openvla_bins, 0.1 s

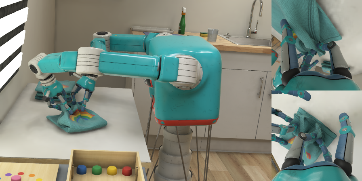R -257 56 1690, -48 88 4, 75 39 53, 0, tips 0 -8 121, 75 0 122, 0 5 118, -83 0 119. L -311 69 1634, 28 80 53, -72 54 -43, 1, tips 0 8 120, 83 0 119, 0 -7 119, -75 0 122. Base. Camera 1343, 8 -96 -28

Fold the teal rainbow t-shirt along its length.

128 131 132 131 130 124 0 128 128 128 128 128 128 128 128 128 128 128 128 125 131 129 124 126 133 0 128 128 128 128 128 128 128 128 128 128 128 128 128 128 128
